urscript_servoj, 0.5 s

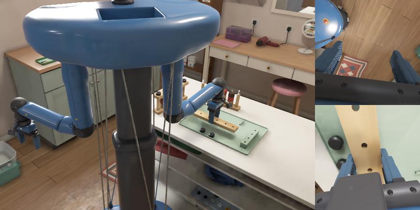R joints 68 -3 112 0 -109 -104, 203 -519 866, 0 0 -100, 58 -81 0, 49. L joints 62 -9 118 0 -109 -102, 219 472 864, 0 0 -100, 64 77 0, 94. Torso joints 721. Base. Camera -1007 152 1768, 82 -23 -52, -26 -97 2
servoj([1.1873, -0.0596, 1.9615, 0.0013, -1.9031, -1.8114]) # right
rq_move(121) # right
servoj([1.0739, -0.1599, 2.0554, 0.0026, -1.8959, -1.7727]) # left
rq_move(0) # left
set_torso([0.721])
set_base([0.000, 0.000, 0.0000])

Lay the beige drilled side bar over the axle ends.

servoj([1.0686, 0.1066, 1.8140, -0.0002, -1.9226, -1.7165]) # right
rq_move(148) # right
servoj([1.0743, -0.1596, 2.0546, 0.0028, -1.8955, -1.7731]) # left
set_base([0.000, 0.000, 0.0001])
